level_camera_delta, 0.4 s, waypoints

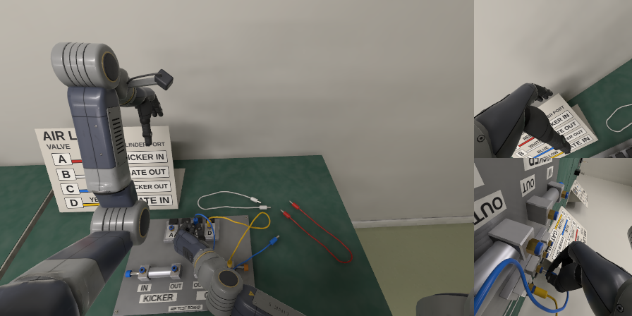R -127 617 284, 6 43 90, -100 -1 7, 0, tips 15 39 123, 16 55 124, 7 44 67, -10 41 60, -22 41 54. L -218 352 438, 0 100 0, 5 0 -100, 96, tips 15 12 123, 21 -106 124, 4 -106 125, -13 -107 122, -28 -104 102. Base. Camera 695, 0 74 68, 100 0 0

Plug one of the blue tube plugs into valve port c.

R500500501500500500510t500490501i499509501m499500506r500499504l501498505 L500500500500500500500 B500500500
